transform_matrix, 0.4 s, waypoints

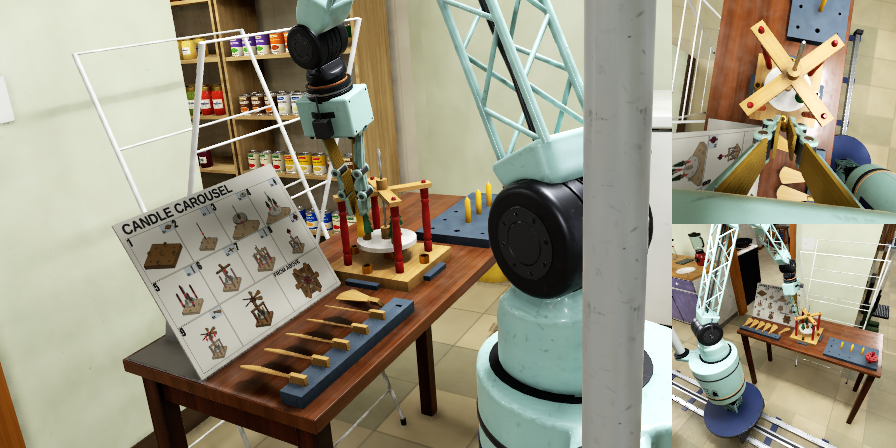R 464 -444 183, -6 -20 -98, -98 22 1, 12. Base. Camera -14 801 579, 37 -87 -31, -93 -36 -11
matrix: -0.209 -0.976 -0.059 0.464 -0.956 0.216 -0.200 -0.444 0.208 0.014 -0.978 0.183; gripper: 0.012
base: 0.000 0.000 0.000

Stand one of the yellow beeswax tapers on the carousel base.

matrix: -0.211 -0.976 -0.046 0.461 -0.956 0.216 -0.198 -0.451 0.203 0.002 -0.979 0.126; gripper: 0.000
